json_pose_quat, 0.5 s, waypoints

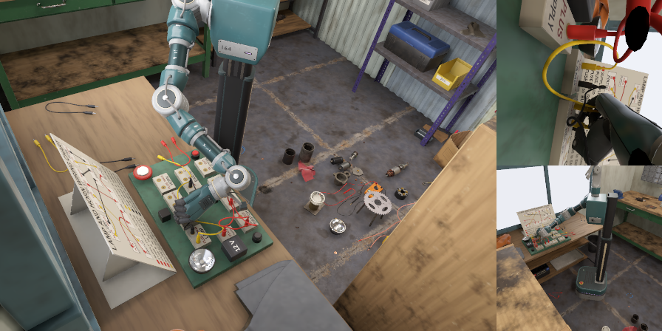R 590 -35 833, -13 -81 -58, 99 -16 0, 0, tips 16 36 105, 19 56 108, 6 45 63, -10 43 56, -22 42 51. Base. Camera 1211 182 1791, -67 -3 -74, -19 97 14
{"arm": {"position": [0.590, -0.035, 0.833], "rotation": [0.300, 0.677, 0.575, -0.349], "gripper": 0.000, "thumb": [0.016, 0.036, 0.105], "index": [0.019, 0.056, 0.108], "middle": [0.006, 0.045, 0.063], "ring": [-0.010, 0.043, 0.056], "little": [-0.022, 0.042, 0.051]}, "base": [0.000, 0.000, 0.000]}

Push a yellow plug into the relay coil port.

{"arm": {"position": [0.590, -0.036, 0.835], "rotation": [0.300, 0.674, 0.576, -0.353], "thumb": [0.020, 0.050, 0.098], "index": [0.022, 0.041, 0.099], "ring": [-0.010, 0.042, 0.056], "little": [-0.021, 0.042, 0.051]}}
